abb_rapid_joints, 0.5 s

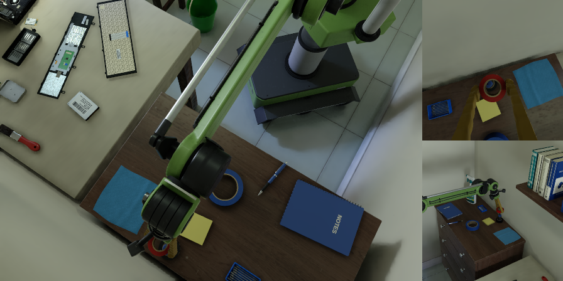R joints -45 62 90 -3 70 6, 818 765 990, 26 20 -94, 64 -76 1, 61. Torso joints 180. Camera 673 764 1826, -5 -27 -96, -98 22 -2
MoveAbsJ [-45.4,61.7,90.1,-3.1,70.3,5.6], vmax, fine, tool0;
g_MoveTo 60.6;
Set_torso [180.0];

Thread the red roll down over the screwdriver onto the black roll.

MoveAbsJ [-46.0,65.4,86.9,-3.0,69.3,5.8], vmax, fine, tool0;
g_MoveTo 46.3;
